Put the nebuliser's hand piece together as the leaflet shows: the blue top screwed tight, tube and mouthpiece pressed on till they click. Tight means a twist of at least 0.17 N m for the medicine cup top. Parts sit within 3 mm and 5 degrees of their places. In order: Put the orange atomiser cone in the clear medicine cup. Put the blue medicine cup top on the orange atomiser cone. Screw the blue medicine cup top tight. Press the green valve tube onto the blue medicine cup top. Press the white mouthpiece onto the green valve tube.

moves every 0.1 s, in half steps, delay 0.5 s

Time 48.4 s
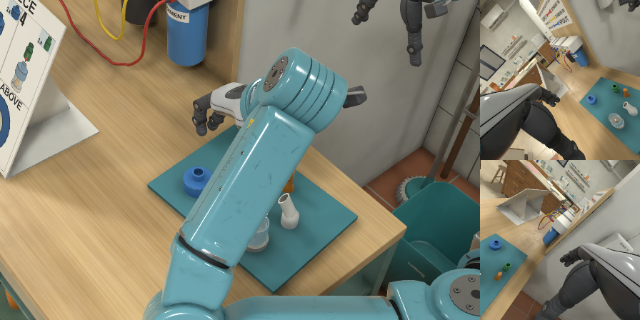C548 R564667463500600500438500579096t515488623i521606624m504606625e634648483 L508670404500600500562500421096t515512623i521394624m504394625e495670338

hold
B500504500
B500514500
B500528500
B500541500
B500551500
B500557500
B500560499
B500560499
B500556500
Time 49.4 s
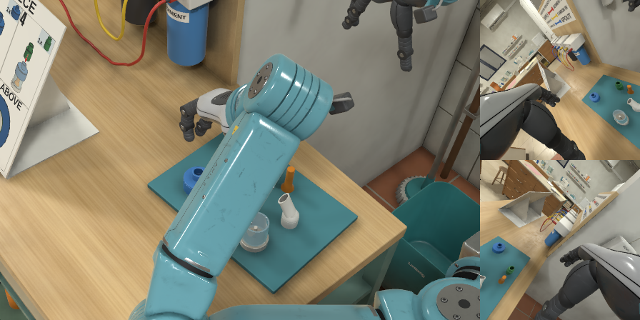C548 R558667458500600500438500579096t515488623i521606624m504606625e629648480 L502670399500600500562500421096t515512623i521394624m504394625e490670334

B500549500
B500539500
B500526500
B500512500
hold
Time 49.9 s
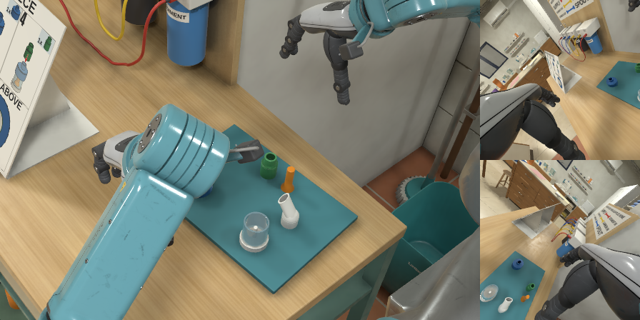C548 R533667439500600500438500579096t515488623i521606624m504606625e605648461 L477670379500600500562500421096t515512623i521394624m504394625e466670316

hold
hold
hold
hold
hold
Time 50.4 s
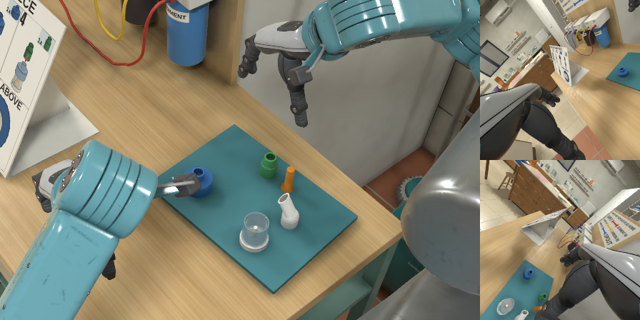C548 R520667429500600500438500579096t515488623i521606624m504606625e590648449 L464670369500600500562500421096t515512623i521394624m504394625e451670304

R503508503500502500500t500501500i500499500m500499500 L507510508503500495500t500499500i500501500m500501500e501498486
R505518506500504500500t500506501i500494501m500493500e512498505 L511522512508500491500t500494501i500506501m500507500e502500469
R506526510500506500500t500512501i500489501m500488500e519492507 L513530515511500488500t500491501i500511501m500512500e504504462
R506526510500506500500t500515501i500486501m500488500e521488506 L517532517512500484500t500492501i500507501m500512500e506506461
R506528510500508500500t500513500i500488500m500488500e521486506 L520536520514500483500t500494500i500505500m500505500e507510465
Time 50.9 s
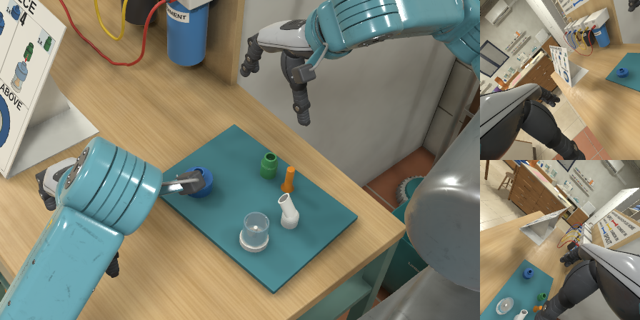C548 R521667429500600500438500579096t515488623i521606624m504606625e591648450 L465670370500600500562500421096t515512623i521394624m504394625e452670304

R506530513500508500500t500512500i500489500m500488500e520486504 L521538524515500481500t500495500i500504500m500503500
R508534515500508500500t500513500i500489500m500488500e521490506 L521540527515500481500t500493501i500504500m500502500
R510538515500508500500t500513500i500489500m500488500e522490504 L524542527517500480500t500498500i500501500e508528479
R510538515500510500500t500511500i500488500m500488500e520490504 L525546529517500477500t500493500i500504500m500502500
R509540516500510500500t500509500i500493500m500489500e512502505 L524550527517500477500t500486500i500509501m500504500
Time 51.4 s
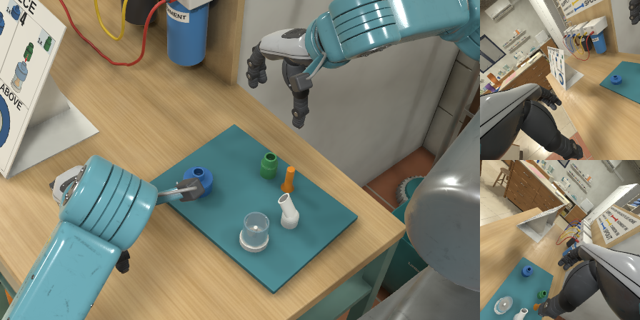C548 R522672431500600500442500581076t515502625i521592626m504594625e594647451 L469676374510599508562500421082t515503624i521404626m504406625e453670298

R510542518500510500500t500502500i500494500m500495500 L523552530520500477500t500502500i500499500m500499500
R511544519500510500500t500502500i500496500m500496500 L525556531520500477500i500496500m500499500
R511542519500512500500t500502499i500497499 L528554532520500474500i500495499m500498500
R513544518500512500500t501511498i500492498m500495499 L528556529520500474500
R511544519500510500500t500501500i500499500m500499500 L526558527520500474500
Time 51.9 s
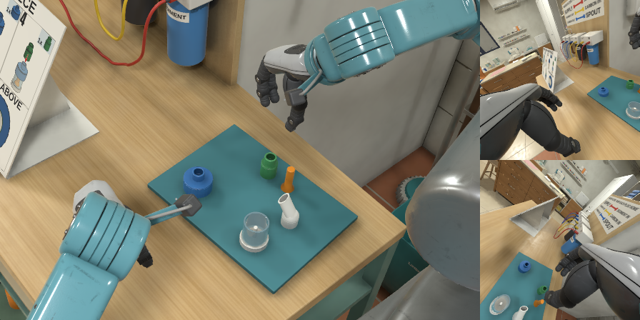C548 R524681435500600500449500586040t515520624i521574626m504575625e599644452 L475687382528593522562500421070t515494625i521410626m504409625e454677291

R511544519500510500500t500506499i500496499m500498499 L528558529520500474500
R512542516500512500500t499496501i500504501m500502500 L528558532520498474500
R512544516500512500500 L527558534520498474500
R510544518500510500500 L529556533519500476500
R510544521500510500500 L529554533519500476500
